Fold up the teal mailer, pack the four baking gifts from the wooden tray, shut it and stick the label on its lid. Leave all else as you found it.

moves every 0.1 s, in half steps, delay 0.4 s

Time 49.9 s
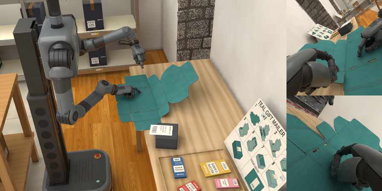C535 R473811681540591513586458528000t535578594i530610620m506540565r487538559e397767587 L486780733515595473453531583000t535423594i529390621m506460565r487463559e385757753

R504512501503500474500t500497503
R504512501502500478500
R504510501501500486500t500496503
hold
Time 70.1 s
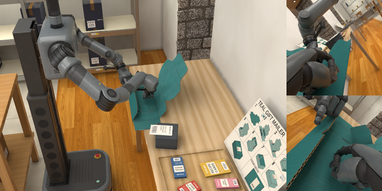C535 R499803662500600495494505600000t535577595i530613620m506540565r487538559e452732571 L468796689520591464456541580000t535423594i530390621m506460565r487462559e375738772

hold
R496520497i499491503 Lr500500499
Li500502501
Ri499491503
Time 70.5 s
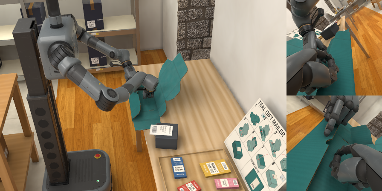C535 R499803662501600495494505600000t535577595i530612619m506540565r487538559e452732571 L474796691512597477454526585000t535423594i530389620m506460565r487462560e385740771

Ri499491503
Ri499491504
Ri499490504
Li500502501
hold
Li500503501
hold
